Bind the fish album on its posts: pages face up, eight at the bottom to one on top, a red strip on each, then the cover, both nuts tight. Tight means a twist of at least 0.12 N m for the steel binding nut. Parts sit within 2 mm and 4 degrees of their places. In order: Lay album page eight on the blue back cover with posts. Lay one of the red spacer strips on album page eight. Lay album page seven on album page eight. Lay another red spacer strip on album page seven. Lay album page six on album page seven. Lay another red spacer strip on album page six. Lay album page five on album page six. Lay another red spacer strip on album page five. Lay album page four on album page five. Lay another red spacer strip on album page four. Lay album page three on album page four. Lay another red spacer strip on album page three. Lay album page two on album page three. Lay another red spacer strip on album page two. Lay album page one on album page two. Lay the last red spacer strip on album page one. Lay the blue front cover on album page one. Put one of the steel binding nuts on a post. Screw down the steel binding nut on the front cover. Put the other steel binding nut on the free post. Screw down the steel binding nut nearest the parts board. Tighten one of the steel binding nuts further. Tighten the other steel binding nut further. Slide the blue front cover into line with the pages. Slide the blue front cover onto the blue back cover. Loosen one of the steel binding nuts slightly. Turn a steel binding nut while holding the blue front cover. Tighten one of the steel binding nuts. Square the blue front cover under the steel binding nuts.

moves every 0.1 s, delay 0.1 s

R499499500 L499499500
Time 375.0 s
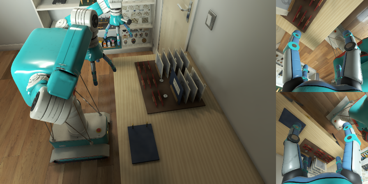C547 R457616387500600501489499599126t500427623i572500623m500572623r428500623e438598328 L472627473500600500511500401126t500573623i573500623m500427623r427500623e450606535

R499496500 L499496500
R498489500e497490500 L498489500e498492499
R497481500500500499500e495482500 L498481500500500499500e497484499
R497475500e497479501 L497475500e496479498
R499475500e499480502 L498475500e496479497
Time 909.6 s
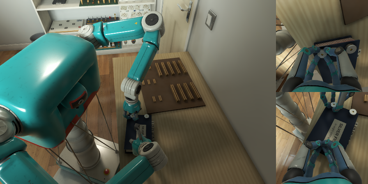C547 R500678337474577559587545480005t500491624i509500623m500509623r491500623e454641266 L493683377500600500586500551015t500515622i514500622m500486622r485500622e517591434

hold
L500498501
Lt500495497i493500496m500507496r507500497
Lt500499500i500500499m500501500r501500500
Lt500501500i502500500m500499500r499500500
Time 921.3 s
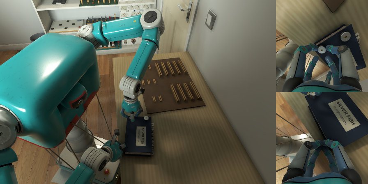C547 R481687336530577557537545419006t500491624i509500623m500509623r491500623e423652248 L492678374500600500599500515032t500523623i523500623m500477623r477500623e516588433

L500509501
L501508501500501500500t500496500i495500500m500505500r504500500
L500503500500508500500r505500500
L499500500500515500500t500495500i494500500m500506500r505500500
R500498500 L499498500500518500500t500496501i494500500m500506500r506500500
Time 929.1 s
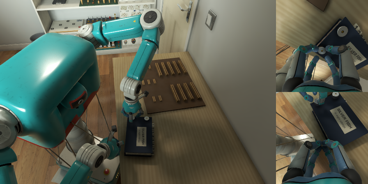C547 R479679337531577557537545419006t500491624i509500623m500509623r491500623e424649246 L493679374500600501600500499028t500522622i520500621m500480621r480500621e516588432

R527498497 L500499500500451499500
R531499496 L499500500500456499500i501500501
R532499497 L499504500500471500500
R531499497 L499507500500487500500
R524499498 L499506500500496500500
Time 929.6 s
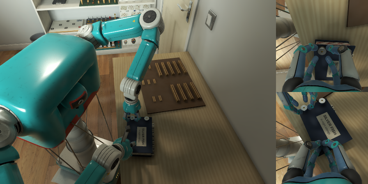C547 R494678335530577557537545419005t500491624i509500623m500509623r491500623e432647250 L493680374500600500568499573034t500524623i524500623m500476623r477500623e515587431

R515499498 L499504500
R507498499
R502498500
hold
hold
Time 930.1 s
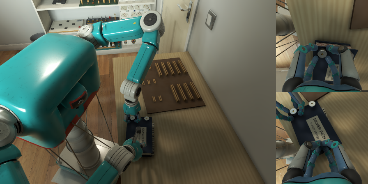C547 R502678334531576557537545419005t500491624i509500623m500509623r491500623e437647252 L493683374500600500566500575034t500524623i524500623m500476623r477500623e516589430

Lt500498500i498500500m500502500r501500501
Lt500495500i495500500m500506500r504500501
Lt500495500i495500500
Lt500495500i494500500m500506500r506500500
Lt500495500i494500500m500506500r506500500
Lt500495500i494500500m500506500r506500500
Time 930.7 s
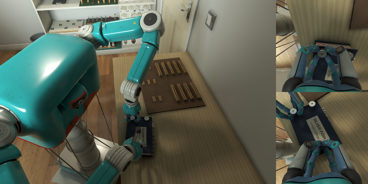C547 R502678334531576557537545419005t500491624i509500623m500509623r491500623e436647252 L493683374500600500566500575023t500518623i518500624m500482624r481500624e516589430

Lt500500499i500500499m500501499r507500499
L499499500500507500500t500496498i493500497m500507497r507500497
L499499500500516500500t500491496i486500493m500514493r514500493
L500499501500514500500t500487494i481500490m500518490r517500489
L500498501500506500500t500489495i484500492m500515492r515500491
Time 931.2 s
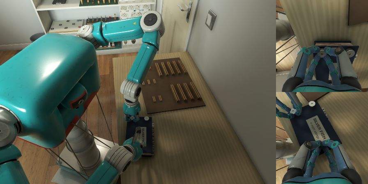C547 R502678334531576557537545419005t500491624i509500623m500509623r491500623e436647252 L493683374500600500576500565016t500515623i515500623m500486623r486500623e516589430

Lt500490495
Lt500489494i483500491m500517491r516500491
Lt500486493i480500489m500520489r520500489
R500500500 Lt500485492i478500487m500522487r521500487
R500502500 L499499500r522500487
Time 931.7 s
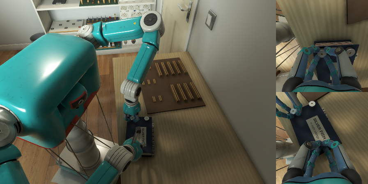C547 R502678334531576557537545419005t500491624i509500623m500509623r491500623e436647252 L493683374500600500577500563018t500516623i516500623m500485623r485500623e516589430

R499505500 Lr522500487
R499507501 L499499500500501500500r522500487
R499506501 L499499500500509500500e499498498
R499504500 L499499500500520500500
L500500500500526500500i481500489m500519489r519500489
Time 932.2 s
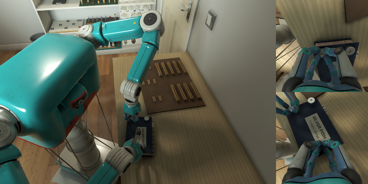C547 R502681334531576557537545419005t500491624i509500623m500509623r491500623e436648253 L493682374500600500583499555013t500513622i513500622m500487622r487500622e516589430

R500499500500500500500 L500502500500500500500t500492496i486500493m500515492r515500492
Lr509500495
L501500501i492500496
hold
Lr510500494
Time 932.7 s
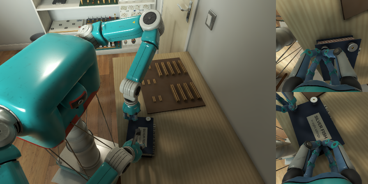C547 R502681334531576557537545419005t500491624i509500623m500509623r491500623e435649252 L493681373501600500585499553000t500507619i504500618m500494619r495500619e515588430

Lt500496499i494500497m500509496r508500495
R500496500 Lt500498499i497500498m500506497r505500496
R500491500 Lt500507502i508500502m500494501r493500501
R500489501 L500499501t500517503i520500504m500482503r481500503
R500491501 L500496501t500517503i523500505m500482503r479500504
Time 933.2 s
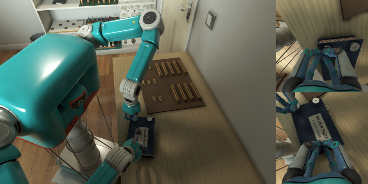C547 R502680334531576557537545419005t500491624i509500623m500509623r491500623e436648252 L493681373501600500585499553007t500510619i507500619m500490620r492500619e515587430

R500493500 L499494501t500519504r482500504
L499494500t500514502
Lt500504500r497500500
Lt500499500i501500500m500498500r499500500
Lt500496500
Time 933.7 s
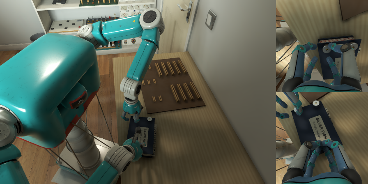C547 R502678334531576557537545419005t500491624i509500623m500509623r491500623e436647252 L493680374501600500585499553044t500531623i528500623m500473623r472500623e515587431

hold
hold
hold
R492498502 L499496500
R484498503 L499495500500502500500
R475498504 L501496501500509500500
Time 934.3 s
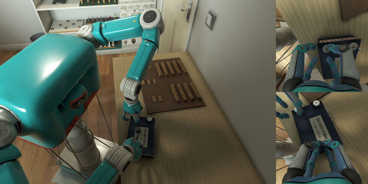C547 R501678334531576557537545419005t500491624i509500623m500509623r491500623e436647252 L493679373501600500585499553042t500527623i527500623m500472623r472500623e515586431

R469498505 L504497501500518500500
R467498506 L507498501500528501500
R467499505 L508499502500536501500e502503507
R473501505 L506499502500538500500e501501504
R481506504 L502499501499535500500e500501501
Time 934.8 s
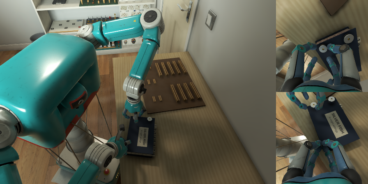C547 R485678337531576557537545419005t500491624i509500623m500509623r491500623e428649248 L496679374499600500599501515042t500527623i527500623m500472623r472500623e516588434

R490514502 L500499500499523500500
R496520501 L500499501500511500500
R499517500 L499498500
R502509500 L499498500
R505502500
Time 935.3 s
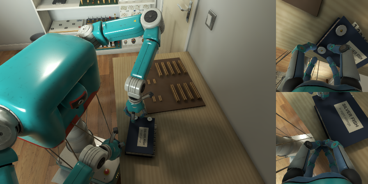C547 R480686338531576557537545419005t500491624i509500623m500509623r491500623e423654248 L497679374499600500598501478042t500527623i527500623m500472623r472500623e516588434

R507499500
R507498499
R504498499
hold
hold
